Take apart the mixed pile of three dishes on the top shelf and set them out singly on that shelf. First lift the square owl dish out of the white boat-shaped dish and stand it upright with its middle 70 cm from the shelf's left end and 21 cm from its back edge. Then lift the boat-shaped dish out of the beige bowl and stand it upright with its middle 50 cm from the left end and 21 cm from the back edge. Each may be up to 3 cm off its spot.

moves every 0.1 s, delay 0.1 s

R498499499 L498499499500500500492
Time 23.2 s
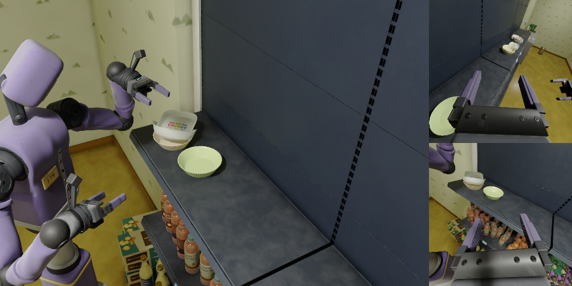C536 R436684443551517584583466456068e373718405 L460651511578516439440491421068e417697553

L496504502503501500500
R498500499 L494512508507502500481
L493519513512504500500
L491525516515505500489
L490528518516505500500
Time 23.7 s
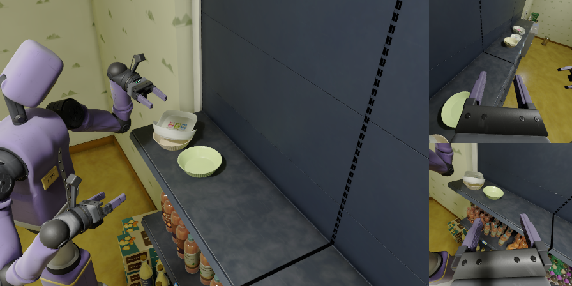C536 R436684443551517584583466456068e373718405 L458658516575524438436502423042e415700553

L491528519517506500493e482508505
L491527519518506501500e475504511
L490527521518505501496e472501512
L490527522517505500500e472501511
L491527523517506500500e473500510
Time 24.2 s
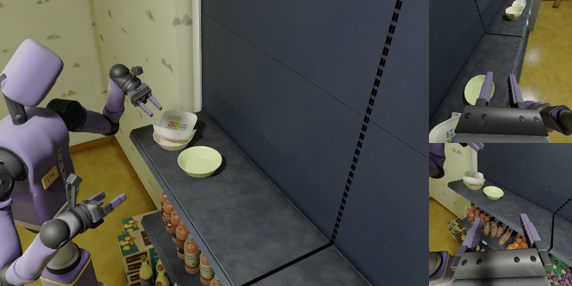C536 R436685443551517584583466456068e373718405 L454673527569544442429525435027e403704556

L492524521516505501500e475497509
L493520519514504501500e479496507
L493518519513504500500e483497505
L493519520513504500503e482496505
L493520523515504500500e482495505
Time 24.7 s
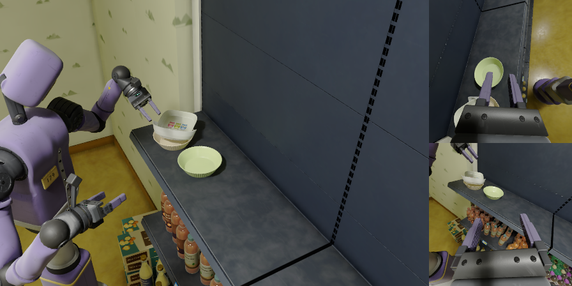C536 R436685443551517584583466456068e373718405 L451686539563559450423541451027e390704560

L492521526516505500500e481493505
L492522528517505500500e482493504
L493522530517505500496
L493519528516505500500
L494516525514504501500
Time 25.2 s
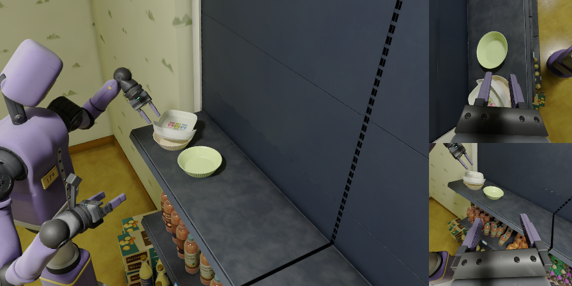C536 R436684443551517584583466456068e373718405 L447698555559572463419553473030e380702561

L495514523513503501506
L495513524513504500500
L495514527515504499500
L495515531517504500500
L494515533517505500500
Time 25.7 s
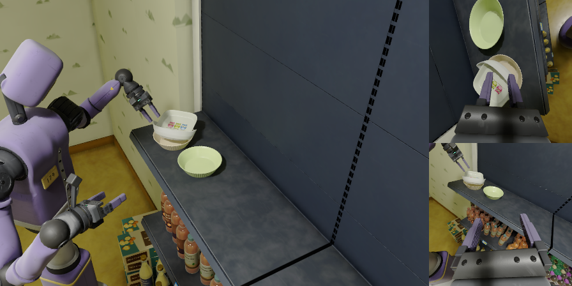C536 R436684443551517584583466456068e374718405 L445707570557580479418557495026e376701561

L495515533517506500500
L496514533517505500500
L496512534517505500500
L496511534518505500500
L496511534518505500500
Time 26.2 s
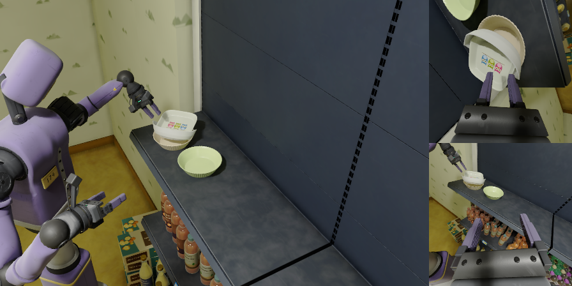C536 R436684443551517584583466456068e374718405 L443715589555584499419554522026e374699562

L497509529515504499500
L497506521511503499500
L498503512507501500500
L499500504503500500500
hold
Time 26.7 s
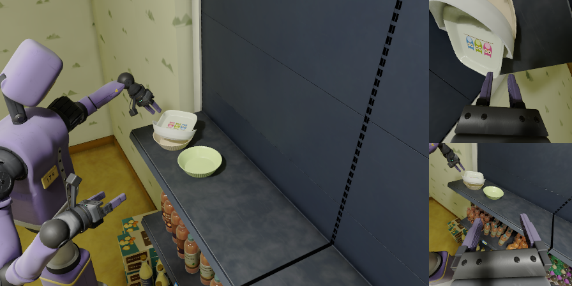C536 R436684443551517584583466456068e373718405 L442720602555582513420547538026e373697563

hold
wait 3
L497498499
L497498498
hold
hold
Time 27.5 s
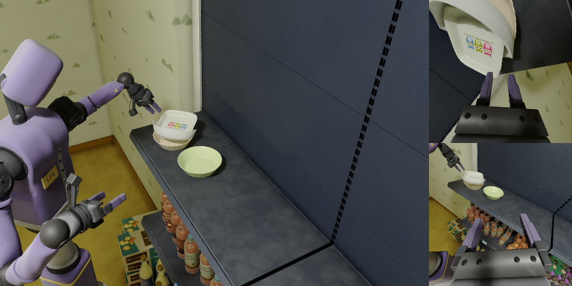C536 R436684443551517584583466456068e374718405 L442719601555582513421547538026e373698563

L499500499
L503505501
L507511502501500499500
L508513502
L508514501
L508512501500500499500
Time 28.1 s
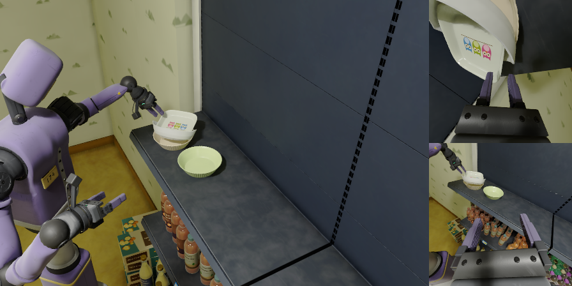C536 R436684443551517584583466456068e374718405 L445724602556582514421548538026e375698563

L506510501
L502505500
hold
L498499499
L498499499500500500474
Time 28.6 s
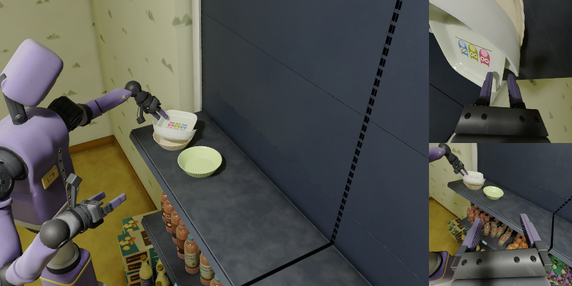C536 R436684443551517584583466456068e373718405 L449728603557581514421548538026e378699563

hold
hold
hold
hold
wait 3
Le504505497
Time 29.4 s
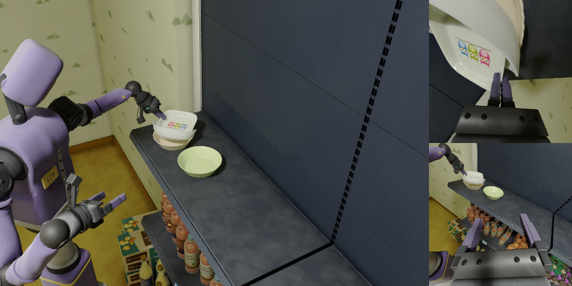C536 R436684443551517584583466456068e373718405 L449728603556581514421548538002e378699563

Le507509495
Le508510494
L499493499
L498481499497500501500e507495504
L497469496493500502500
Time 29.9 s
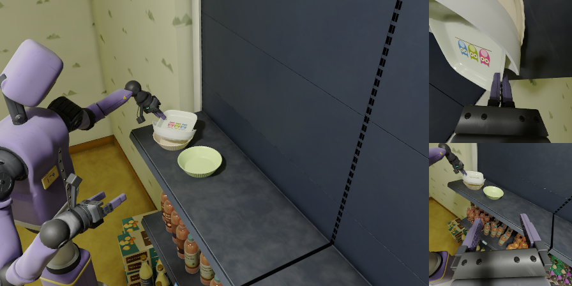C536 R436685443551517584583466456068e374718405 L449727603556581514421548538002e380702561

L497461489488500504500
L502465478487499505500
L511479465491499503500
L518492455495499501500
L521500451498499500500
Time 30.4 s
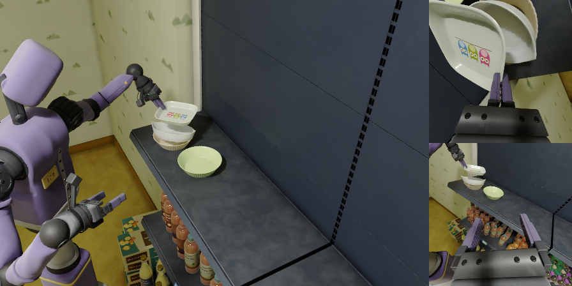C536 R436684443551517584583466456068e374718405 L451712594551586500417549529002e385696565

L522503451499499500500
L521504452499499500500e512505496
L521504452499499499500
L521504452499499499500
L521504452499499499500
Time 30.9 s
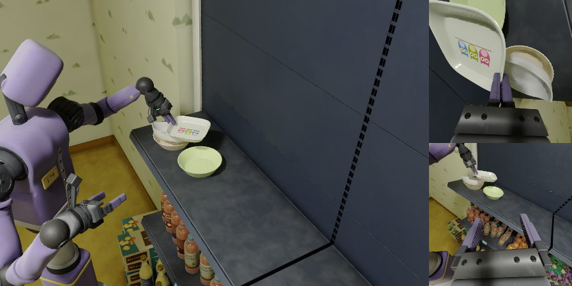C536 R436684443551517584583466456068e373718405 L463714568550587501416548526002e390698564

L522504451499499499500
L522503451498499499500e529490498
L521503451498499499500e533491494
L520504452499499499500e535496488
L520505453499499499500e536506478
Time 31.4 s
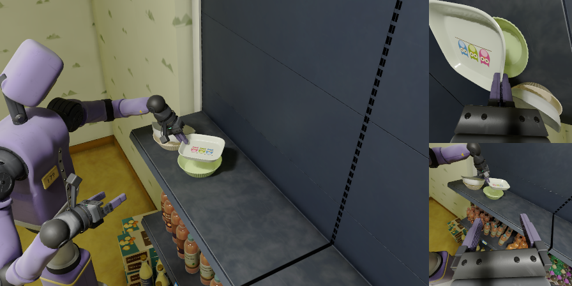C536 R436685443551517584583466456068e373718405 L477717542550587502415548522002e404693563

L521504452499499499500e536514469
L521503451499499499500e536516461
L521503451499499499500
L521503450
L521503451500499499500e528497461
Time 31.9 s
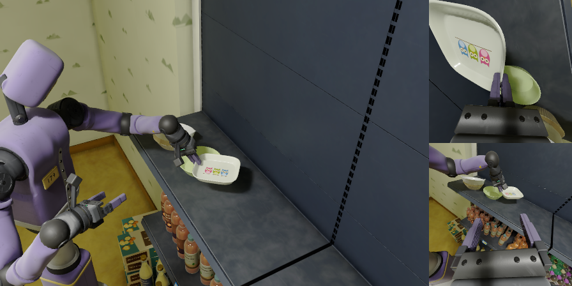C536 R436685443551517584583466456068e373718405 L489720517549587503414548519002e423699546

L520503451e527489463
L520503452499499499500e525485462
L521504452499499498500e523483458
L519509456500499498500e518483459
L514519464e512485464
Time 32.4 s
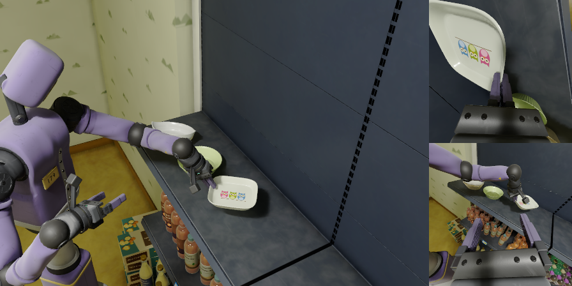C536 R436685443551517584583466456068e373718405 L502723490549587505414548517002e437694524

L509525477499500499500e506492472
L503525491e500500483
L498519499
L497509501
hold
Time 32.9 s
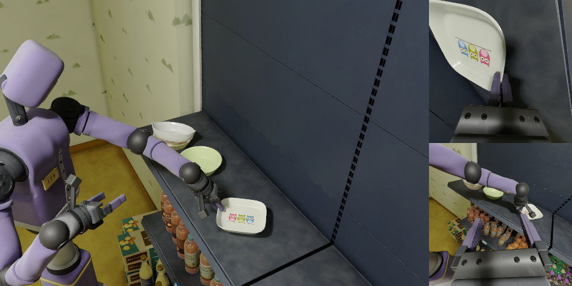C536 R436685442551517584583466456068e373718405 L507735479550586506414549516002e440691513

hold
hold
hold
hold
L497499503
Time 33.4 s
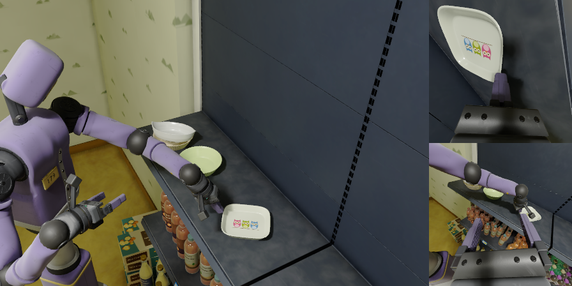C536 R436685443551517584583466456068e373718405 L507736479550586505414549516000e439691513

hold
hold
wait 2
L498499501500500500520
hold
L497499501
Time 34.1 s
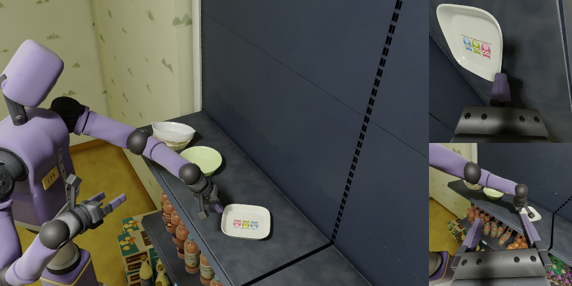C536 R436685443551517584583466456068e373718405 L507736480550586505414549516000e439692513

hold
hold
hold
L500502501500499500500
L503508500499498500500
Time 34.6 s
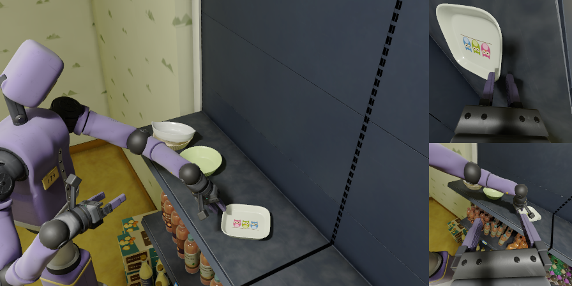C536 R436685443551517584583466456068e373718405 L507736480550586505414549516020e439692513

L505512500499498500500
L505512500499498500500
L503508500
L500503501
hold
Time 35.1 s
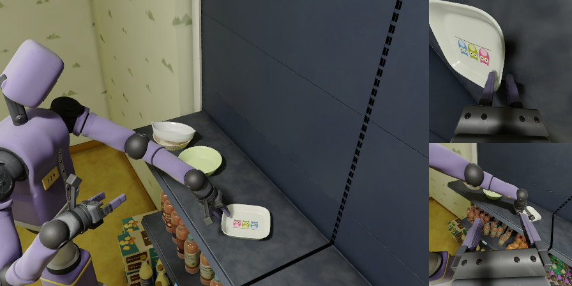C536 R436685443551517584583466456068e373718405 L511742479549587506413548513020e439691506

hold
L497498502500500500480
hold
L497499501
L496499501
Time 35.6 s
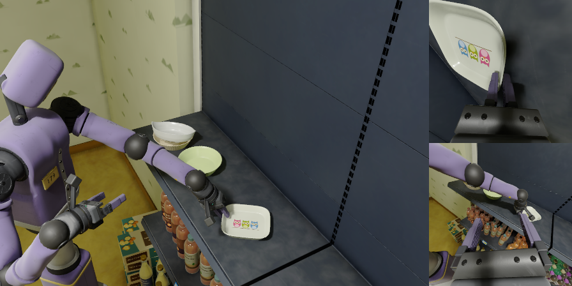C536 R436685443551517584583466456068e373718405 L511742479549587506413548513003e439691505

hold
hold
L497496501
L496491501
L495488500
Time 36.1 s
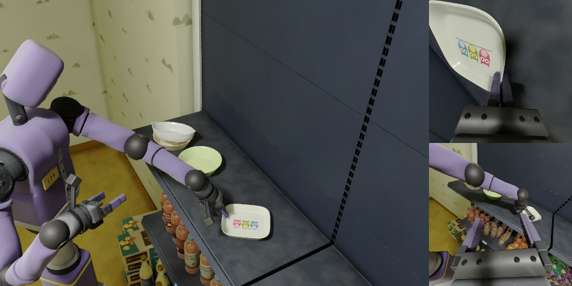C536 R436685443551517584583466456068e373718405 L511742479549587506413548513002e439690505

L493490498499500499500
L493493497
L494496499
hold
hold
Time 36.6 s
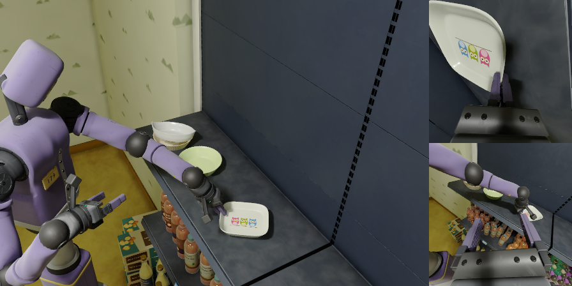C536 R436685443551517584583466456068e373718405 L509738478550587505414549513002e440691508

L498504501
L498508501500500500500
L498507500
L498505501500500500514
L497503501500500500512
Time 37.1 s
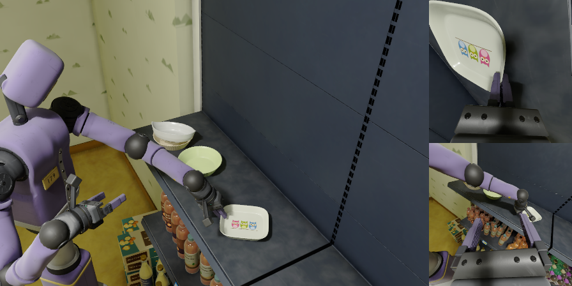C536 R436685443551517584583466456068e373718405 L510742478549587506413548513002e439691506

hold
hold
hold
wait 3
L496498502
hold
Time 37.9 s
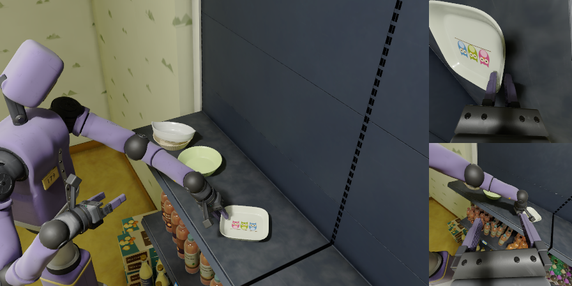C536 R436685443551517584583466456068e373718405 L510742478549587506413548513014e439691505

hold
hold
L490486501
L482473503499499500505e503497527
L477471517496495501500
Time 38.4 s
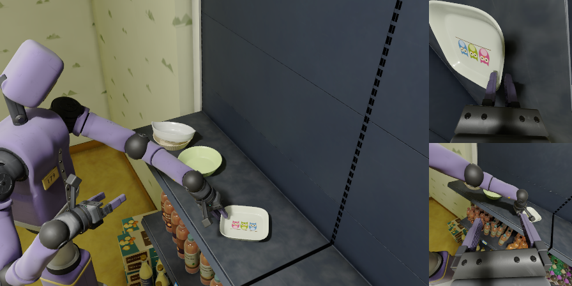C536 R436685442551517584583466456068e373718405 L508740478549587506413548513014e439692509

L476473533493490502510
L476476542491487503500
L477480546491485504503
L477483547491484504500
L476484546491484503500
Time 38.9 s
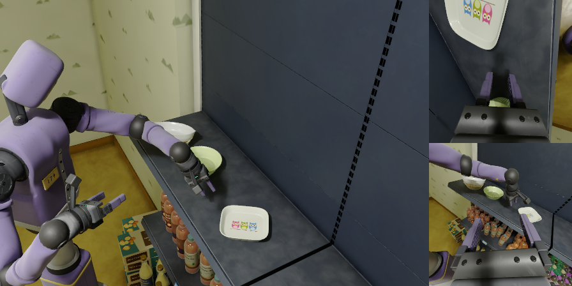C536 R435684443551517584583466456068e373718405 L496726495546589503412546490027e436690534

L477487541491486503500
L479490536492488503500
L479491535493488503500
L478492537493487503504
L475493541491486503500
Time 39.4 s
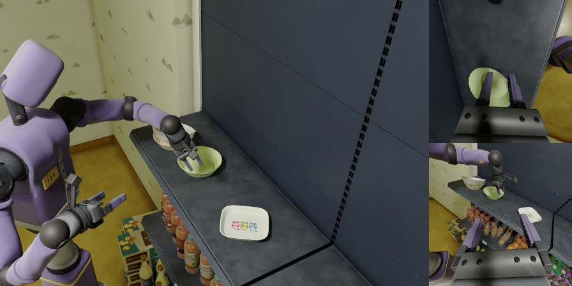C536 R436684443551517584583466456068e373718405 L485719517541591499416538461027e424684555

L473493544491485503500
L475494538492487503497
L478496532493489503500
L476498533493489503500
L473499538492487503500
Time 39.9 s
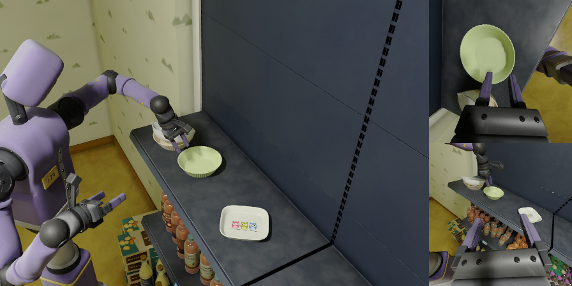C536 R435684443551517584583466456068e373718405 L473717538538592494427526436028e406666568

L471500542491485503500
L469501544491485503500
L468503544491485503500
L470504542492486503500
L476503533494489502500
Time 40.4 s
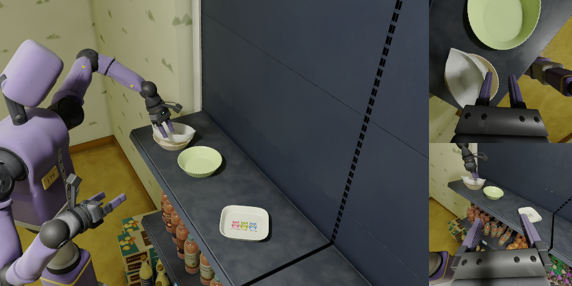C536 R436684443551517584583466456068e373718405 L457717561535593488447509416028e390648569

L482503523495492502500
L489502511
L496500502
hold
L498499498500500500500
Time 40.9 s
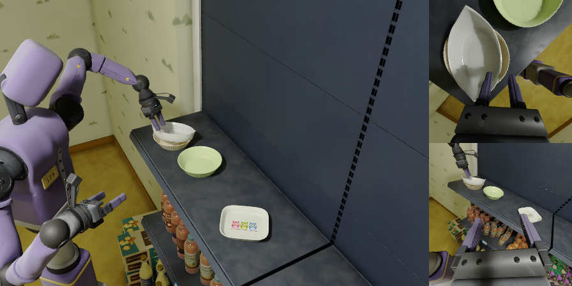C536 R436684443551517584583466456068e374718405 L450719573535593485458501409028e385648569

L498499499
L498500499
L500503498499500497500
L501507498497499494500
L503513497497499494500
